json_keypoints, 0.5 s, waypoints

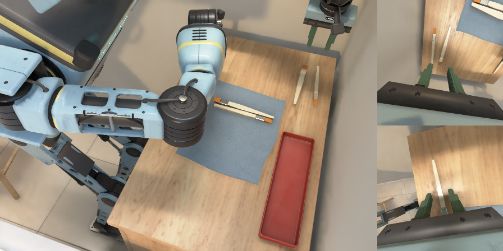R 365 193 33, 0 38 -93, 100 -1 0, 40. L 663 198 163, 1 14 -99, -100 8 0, 36. Base. Camera 537 -609 771, -17 58 -79, 96 27 -1
{"right": {"points": [364.4, 148.0, 144.6, 335.0, 193.7, 33.5, 394.8, 192.9, 33.4]}, "left": {"points": [661.9, 181.2, 281.8, 635.3, 200.4, 163.1, 690.9, 195.7, 163.0]}, "base": [0.0, 0.0, 0.000]}

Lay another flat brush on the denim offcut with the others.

{"right": {"points": [365.2, 148.8, 124.6, 334.8, 193.0, 13.2, 394.6, 192.8, 12.8]}, "left": {"points": [661.8, 181.2, 281.7, 635.3, 200.5, 163.0, 691.0, 195.7, 162.9]}}
